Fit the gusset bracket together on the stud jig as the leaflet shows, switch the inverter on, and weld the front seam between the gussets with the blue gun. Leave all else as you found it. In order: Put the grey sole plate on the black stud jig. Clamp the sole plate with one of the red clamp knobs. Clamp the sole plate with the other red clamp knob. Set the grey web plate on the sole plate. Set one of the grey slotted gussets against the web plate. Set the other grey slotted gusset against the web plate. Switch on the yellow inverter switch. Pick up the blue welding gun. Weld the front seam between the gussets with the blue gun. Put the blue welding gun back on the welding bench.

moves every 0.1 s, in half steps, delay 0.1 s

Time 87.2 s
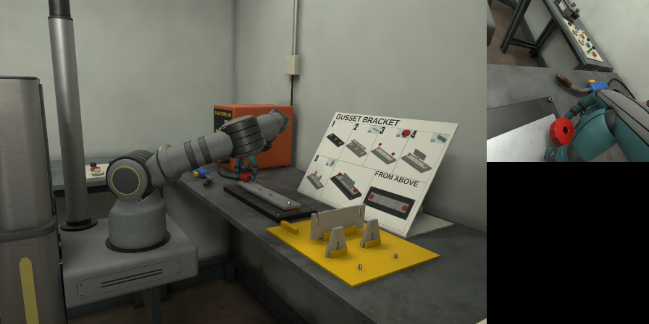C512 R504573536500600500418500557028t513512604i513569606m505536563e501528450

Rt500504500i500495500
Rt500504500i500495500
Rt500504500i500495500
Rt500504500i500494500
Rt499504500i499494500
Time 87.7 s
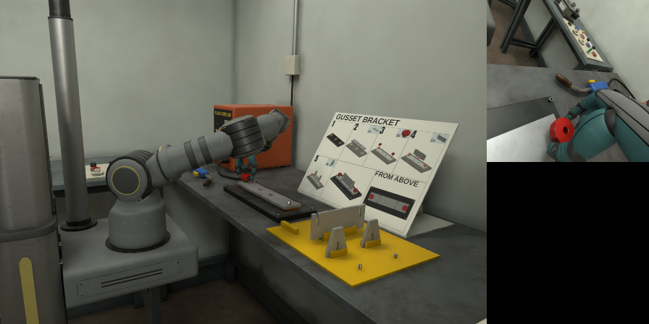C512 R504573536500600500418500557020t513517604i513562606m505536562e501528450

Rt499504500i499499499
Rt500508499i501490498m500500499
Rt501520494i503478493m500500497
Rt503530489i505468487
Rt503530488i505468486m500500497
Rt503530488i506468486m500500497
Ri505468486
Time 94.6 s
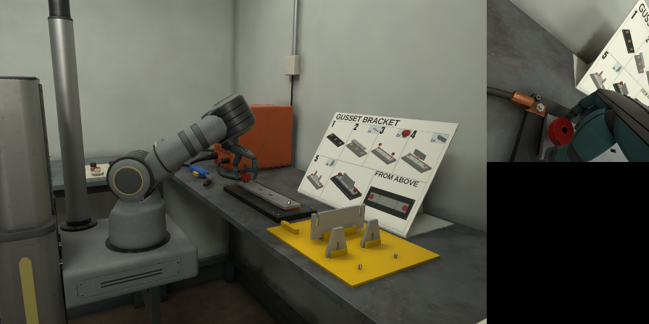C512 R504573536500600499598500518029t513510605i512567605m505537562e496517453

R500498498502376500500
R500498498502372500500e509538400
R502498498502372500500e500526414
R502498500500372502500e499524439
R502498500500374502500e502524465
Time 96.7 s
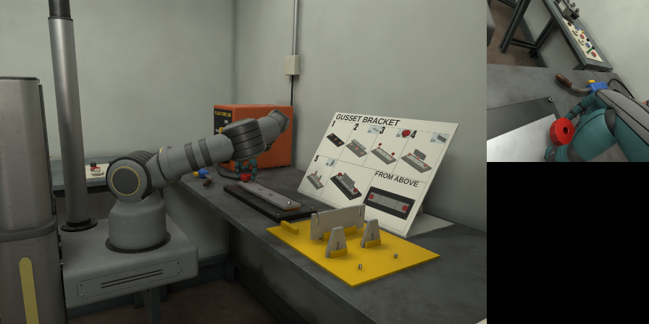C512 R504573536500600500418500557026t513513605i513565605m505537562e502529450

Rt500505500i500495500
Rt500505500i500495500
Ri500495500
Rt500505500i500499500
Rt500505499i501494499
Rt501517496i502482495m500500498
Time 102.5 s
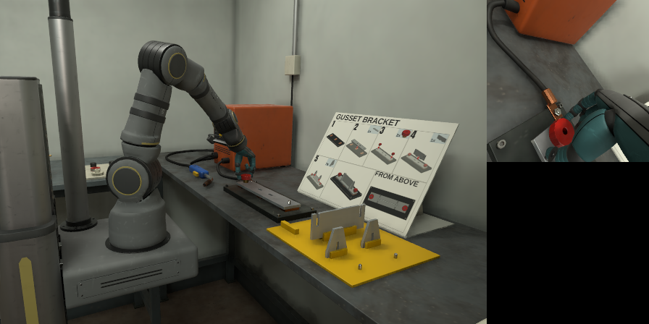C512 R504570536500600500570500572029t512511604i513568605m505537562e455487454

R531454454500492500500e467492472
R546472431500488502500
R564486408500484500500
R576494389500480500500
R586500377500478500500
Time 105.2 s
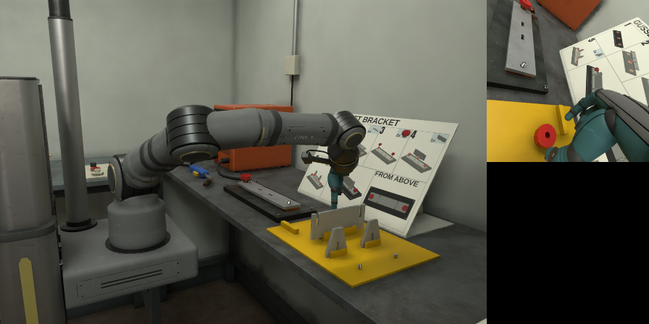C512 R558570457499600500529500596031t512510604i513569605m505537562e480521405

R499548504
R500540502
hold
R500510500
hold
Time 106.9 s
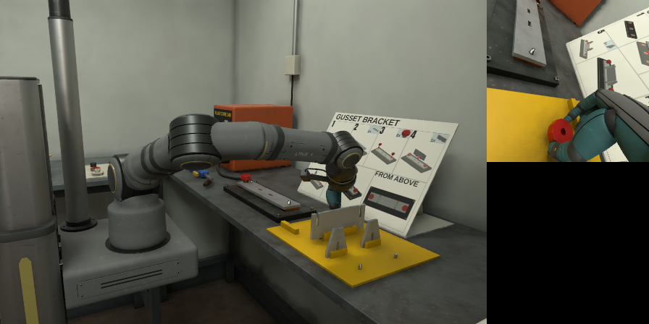C512 R557578457499600500529500596019t512517604i513561606m505537562e481524404

Rt501515497i502484496
Rm500500497
Rt501516496i502484496m500500497
hold
Rm500500497
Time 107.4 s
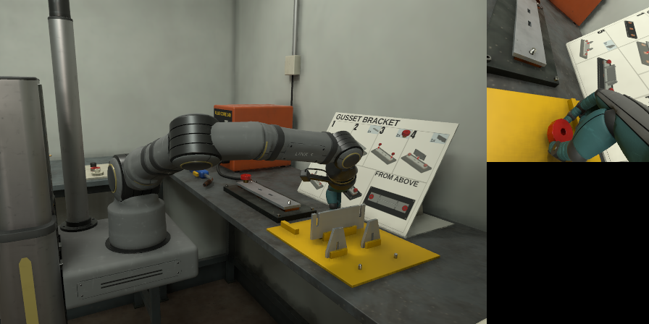C512 R557578457499600500529500596017t512518604i513558605m506537558e481524404

hold
R500496502
R500480502m500500498
R500458502500498500500
R497434505500496500500
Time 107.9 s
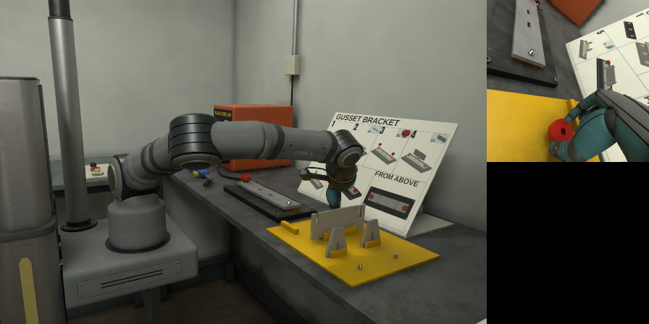C512 R557576457499600500528500596017t512519604i513559605m506537554e480523404

R492422512500490500500m500501498
R479434525500478500500
R465458536500466500500
R455482545500456500500
R453492545500454500500
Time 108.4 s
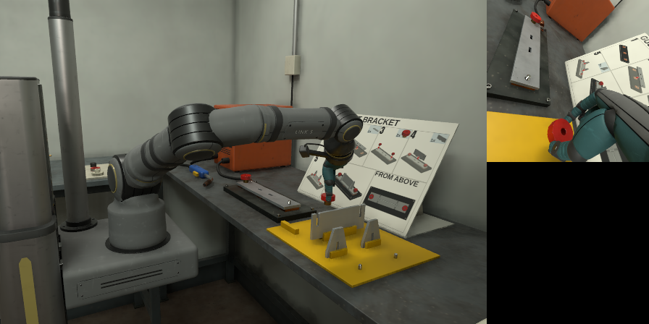C512 R553564463500600500512500599017t512519604i513559605m506538552e481520407

R453498547500452500500
R453500547500452502500
R451500550500452502500
R451500550500454502500
R453500547500456500500
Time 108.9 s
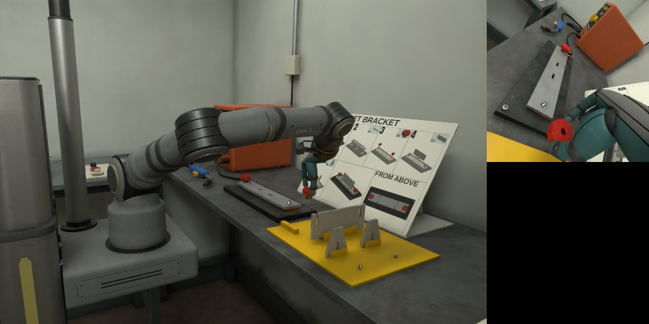C512 R542564472500600500478500597017t512519604i513559605m506538552e484522409

R456500542500458500500
R463500537500462500500
R468504532500468502500
R478514521500478502500
R487522513
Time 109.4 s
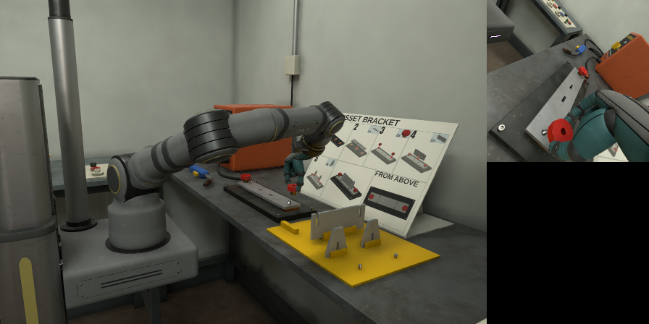C512 R535565480499600500453500588017t512519604i513559605m506538552e487523412

R495520505500494500500
R498512502500498500500
hold
R500500500
hold
hold
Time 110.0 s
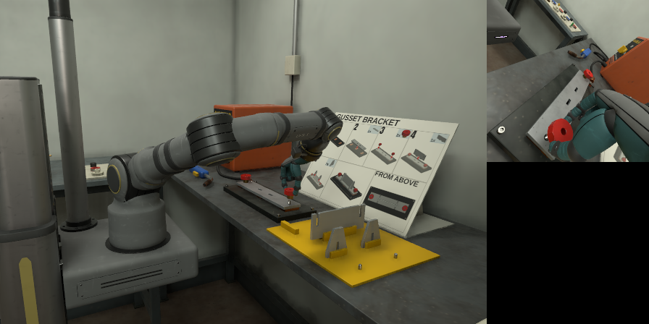C512 R534568481499600500451500587017t512519604i513559605m506538552e488524412

R498502500
R497504503498500498500
R497506503
R497508503
R498508502500500498500
R500508502
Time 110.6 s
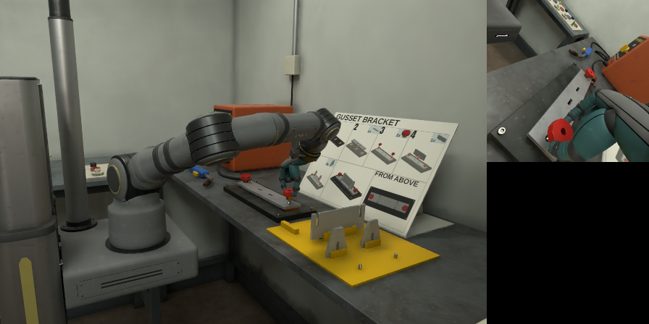C512 R533569481500600499451501587017t512519604i513559605m506538552e488524412

R500506500
hold
hold
hold
Rt503516496
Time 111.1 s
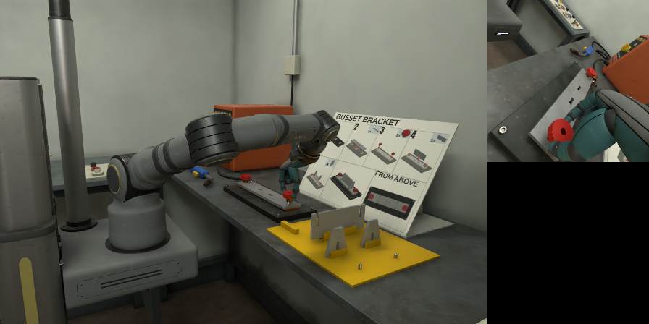C512 R533570481501600499451501587017t512519604i513559605m506538552e488524412

hold
hold
R500500502
hold
hold
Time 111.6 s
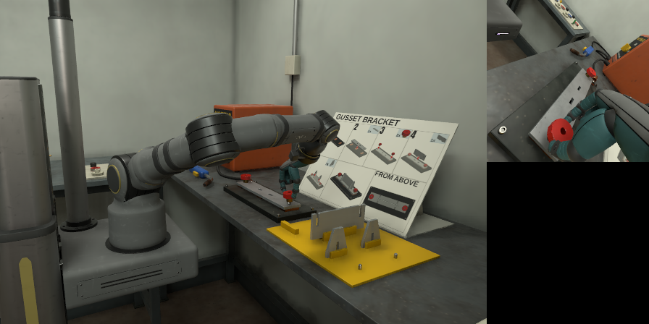C512 R533570481501600499451501587017t513519604i513559605m506538552e488524412

hold
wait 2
R500500500500506500500
R500502500500534500500
R500502500500568500500
R500502500500594500500
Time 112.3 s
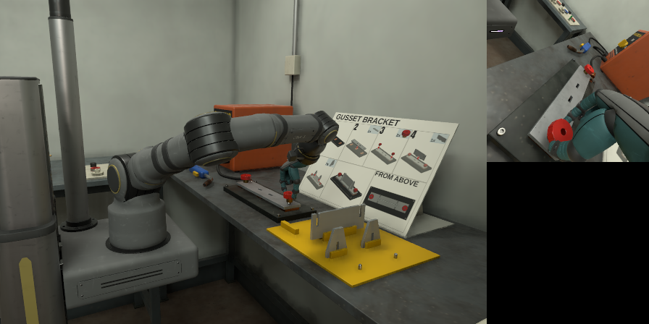C512 R533570481501600498465502594017t513518604i513558605m506538552e485522410

R500502500500606500500
R500502500500608500500
R500500500500610500500
R500500500500608498500
R500502500500604498500
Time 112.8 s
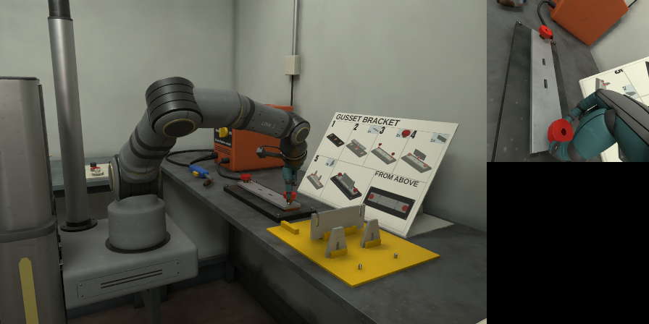C512 R534570482499600498540502592017t512519604i513559605m506538552e467505410

R500502500500574498500
hold
hold
hold
hold
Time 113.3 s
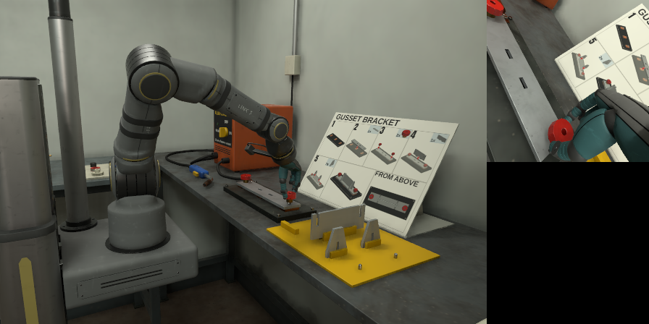C512 R534571482500600498567502574017t512519604i513559605m506538552e459495419

R495502495t501508498i501492498
R491502488t501500500i500499500
R486504481t500499500i500501500
R480504476502500502500t500497500i500499500
R480506474t500496500i501497499
R482506473t500496500i501494499
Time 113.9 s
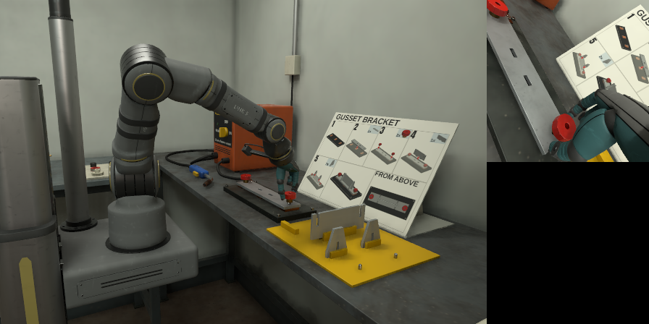C512 R531571479500600499567500574026t512517604i512573605m506538552e456495416

R493506467500498500500t500491501i501495500m500499504
R502506461500494500500t500487501i500496501m500500505
R507504456498492502500t501484500i500498501m500500505
R503504458498490502500i500495502m500500505
R491502467498490502500i501492503m500500504
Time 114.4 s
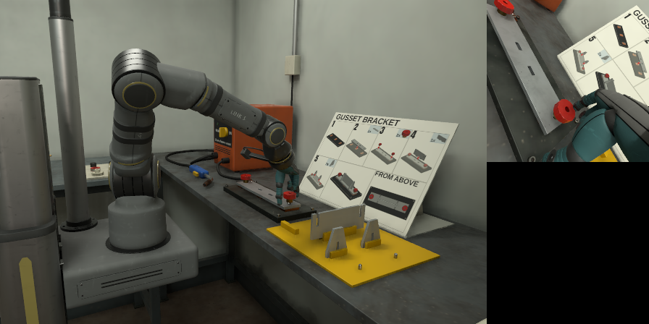C512 R531571472500600500564500577049t513500605i512586604m506537558e454498410

R481502478500490500500i501490503m500499504
R471502490498488500500i502490502
R466502503498488500500i503491502
R467502517498488500500i504495501
R471502529500488502500
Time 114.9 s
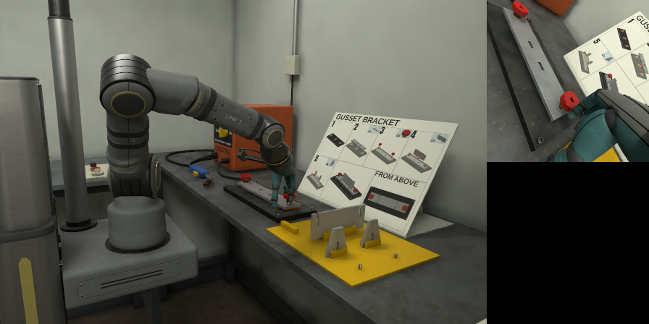C512 R526571469500600500559500581044t513498604i511573606m506536562e451500407

R483504534500488502500i504503500
R497502533500488502500i503507499
R510502528498488500500i502509499
R523500522500488500500i500510498
R533500509500490500500i500508499
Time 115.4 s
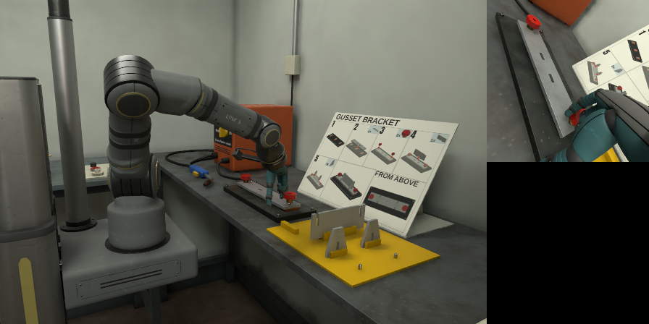C512 R525572475499600499552501585046t513498604i516577606m506536562e455501407

R540500497500490500500i498508498
R543500482500492500500i497506499
R539500473500492500500i495502499
R529498465500492500500i495497500
R517498464500492500500i495492502
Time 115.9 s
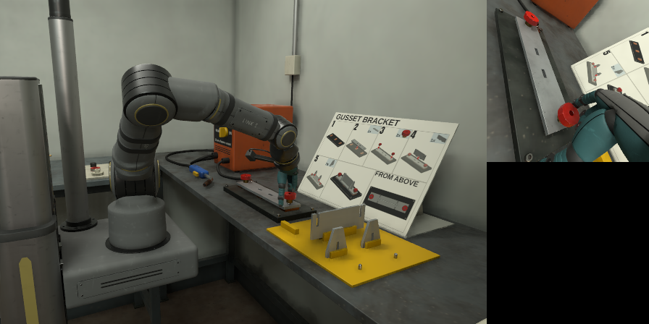C512 R532572473499600500546501589053t513498604i514591603m506536562e461505405

R501500467500490500500i497489503
R488500472500490500500i499488503
R476502483500490500500i502488503
R466502495500490500500i503489502
R463502510500488500500i504492502
